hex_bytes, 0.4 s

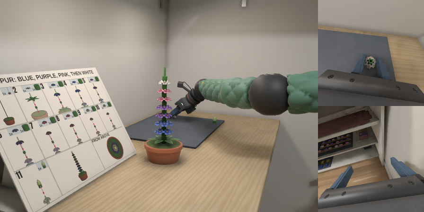R 703 517 1230, -74 54 40, 47 0 88, 110. L 67 297 1396, -63 65 43, 56 0 83, 32. Base. Camera 1082, 0 18 98, 100 -1 0

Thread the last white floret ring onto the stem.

8008008008008008000009A77A9647800800800BF3800800800
